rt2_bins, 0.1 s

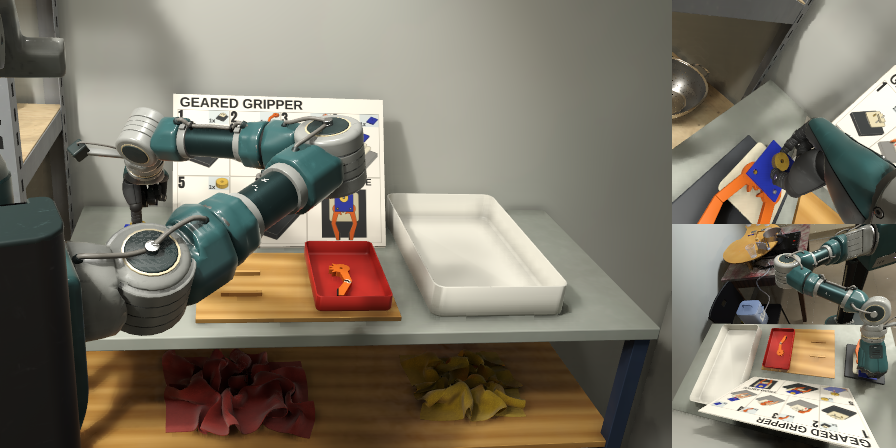R 562 -277 84, 1 -1 -100, 98 -22 1, 12, tips 17 29 124, 15 67 126, 7 45 63, -10 43 56, -22 42 50. Base. Camera -683 12 656, 80 -44 -41, -46 -89 7

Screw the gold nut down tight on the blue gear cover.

0 128 127 128 129 128 159 217 128 127 128 128 130 128 128 128 128 128 128 128 128 128 128 128 128 128
